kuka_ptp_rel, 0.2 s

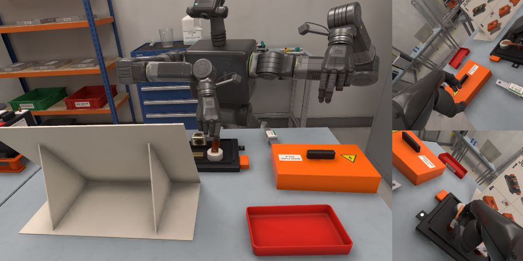R joints 107 5 -88 102 -117 78 -107, 451 136 54, 0 0 -100, 89 46 0, 2, tips 18 35 106, 18 58 108, 7 45 62, -10 43 56, -22 42 51. L joints 131 98 -76 121 95 -96 22, 344 440 191, 0 0 -100, -100 0 0, 32, tips 15 -24 124, 23 -70 125, 7 -70 125, -10 -40 66, -22 -39 60. Torso joints 179. Base. Camera 1120 428 467, -78 -42 -46, -44 90 -8

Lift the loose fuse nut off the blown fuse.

R: GRIP(0.0)
L: GRIP(31.8)
